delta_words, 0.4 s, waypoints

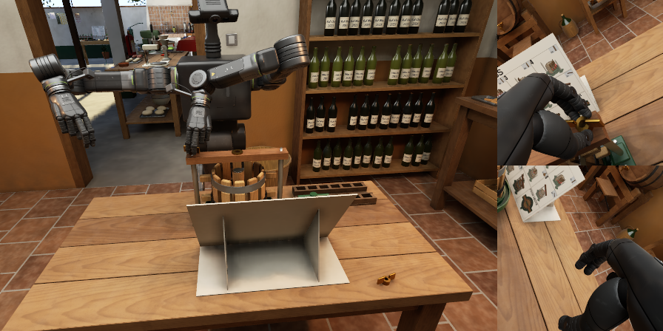R -498 319 824, 0 100 0, 71 0 -71, 66, tips 15 6 124, 23 87 126, 6 87 125, -10 40 66, -22 39 59. L -193 384 885, -17 98 -5, -11 3 99, 13, tips 14 -33 124, 24 -60 125, 6 -62 125, -10 -43 56, -22 -42 51. Base. Camera 664, -1 45 89, 100 2 0

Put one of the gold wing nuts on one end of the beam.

R right 0 tipaway 0 close 1t500500500i500501500m500501500r500500500l501500500 L right 1 cw 10 close 12t501488497i498507498m500507497r500500500l500500500 B500500500
